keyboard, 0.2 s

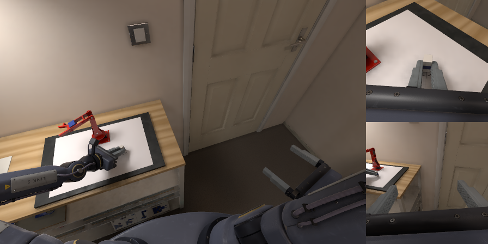R 286 465 237, -54 19 82, 82 -9 56, 110. L -281 692 404, 41 57 71, 86 0 -50, 14. Base. Camera 739, 0 77 63, 100 0 0

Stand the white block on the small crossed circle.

L> f4 x4
